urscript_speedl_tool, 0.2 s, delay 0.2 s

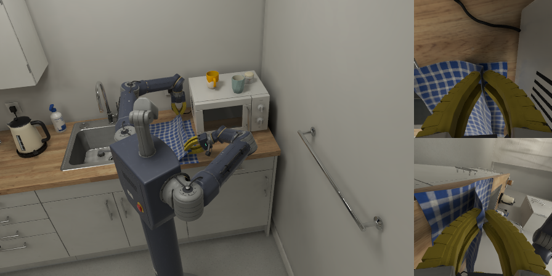R -185 1191 1457, -92 39 -4, -38 -92 -12, 1. L -248 1190 1846, -4 100 0, 99 4 15, 1. Camera 2176, -3 61 79, 100 5 0

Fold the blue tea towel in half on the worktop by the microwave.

speedl(in_tool([0.018, -0.043, -0.027, 0.15, -0.02, 0.04]), a=5) # right
rq_move(253) # right
speedl(in_tool([-0.025, 0.037, 0.034, -0.16, 0.00, 0.00]), a=5) # left
rq_move(254) # left
